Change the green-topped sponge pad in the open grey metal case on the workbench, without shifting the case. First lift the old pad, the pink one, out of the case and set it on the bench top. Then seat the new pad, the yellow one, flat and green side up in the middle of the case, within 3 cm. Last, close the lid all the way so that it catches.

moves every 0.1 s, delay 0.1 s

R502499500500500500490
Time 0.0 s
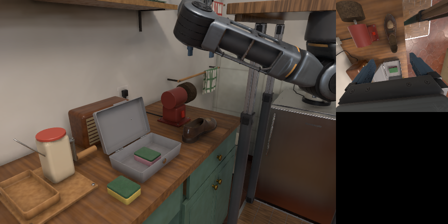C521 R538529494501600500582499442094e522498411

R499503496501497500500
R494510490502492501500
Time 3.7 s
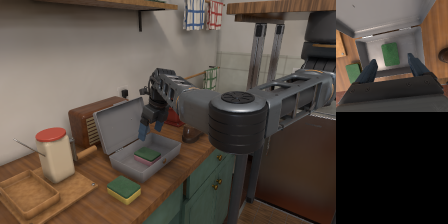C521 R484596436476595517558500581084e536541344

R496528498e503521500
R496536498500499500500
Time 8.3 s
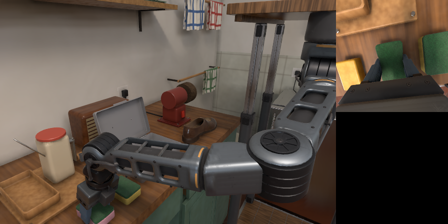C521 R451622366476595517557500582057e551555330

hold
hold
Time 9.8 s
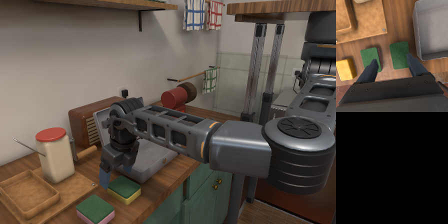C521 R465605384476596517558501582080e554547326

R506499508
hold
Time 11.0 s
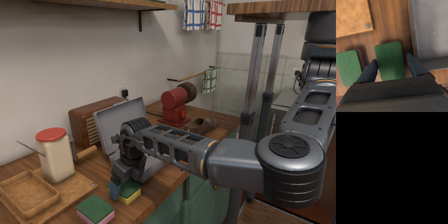C521 R468622389476596517557500582080e555556328

hold
hold
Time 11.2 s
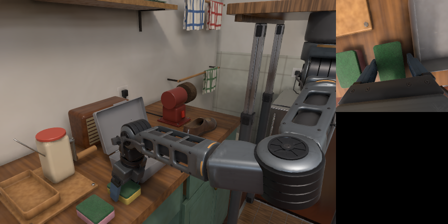C521 R468623389476596517557500582077e555557328

hold
R500499501
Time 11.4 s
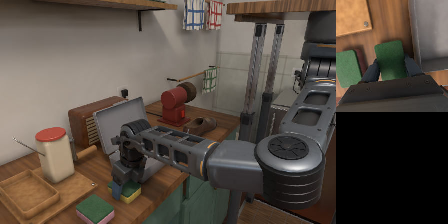C521 R468623389476596517557500582060e555557328

hold
hold
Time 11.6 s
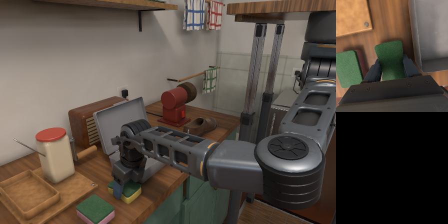C521 R467623389476596517557500582056e555557328

hold
R501488500
R501476501
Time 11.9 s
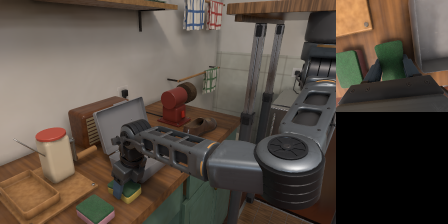C521 R467623389476596517557500582056e555557328

R501463501
R502455504
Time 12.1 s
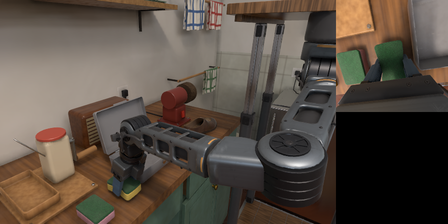C521 R468618389476596517557500582056e554554327

R505456515
R509465529
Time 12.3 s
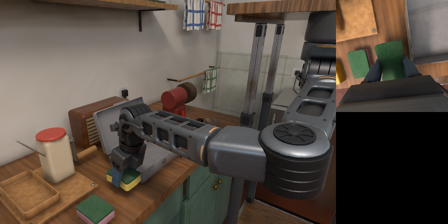C521 R468608390476596517557500582056e554549326

R513480539
R515492545
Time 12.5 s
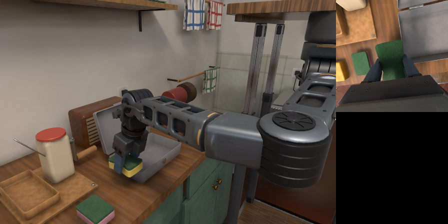C521 R470601396476596517557500582056e552544327

R515497548e483503516
R515498549
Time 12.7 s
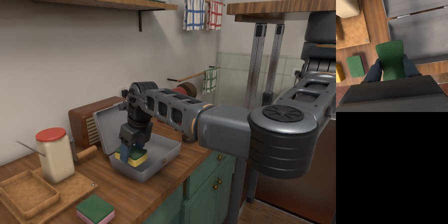C521 R473599405476596517557500582056e548543330

R516500549
R516504547
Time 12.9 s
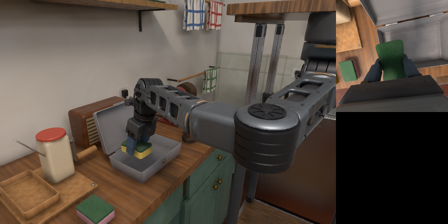C521 R476599416476596517557500582056e544544335

R514516540501501501500
R511528531
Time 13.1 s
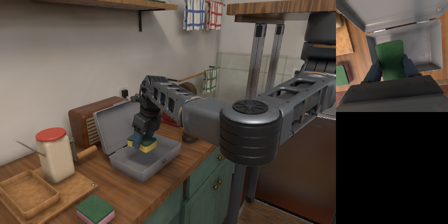C521 R479600427476596516557500582056e539544340

R507533518
R503531507
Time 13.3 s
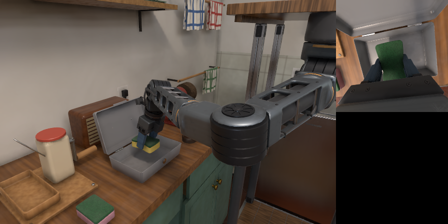C521 R481607433476595517558500582056e537548344

R501520502
R501507500
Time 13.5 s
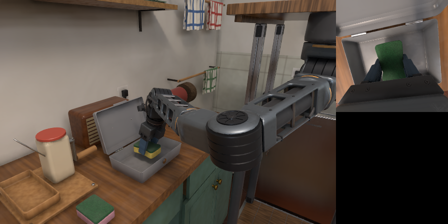C521 R482615435476595517558500582056e537554346

R501500500
hold
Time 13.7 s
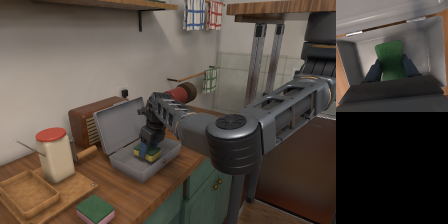C521 R482616435476595517558500582056e537554346

hold
R500508500
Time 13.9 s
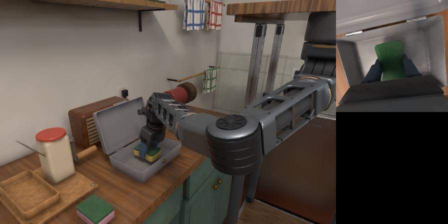C521 R482616435476595517558500582056e537554346

R500516500500500500525
R501513501
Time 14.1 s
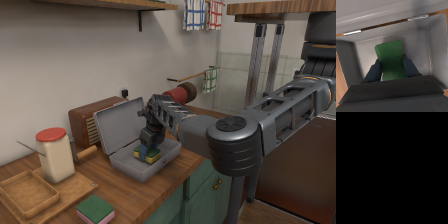C521 R481619435476595517558500582056e537555346

R501505501
hold
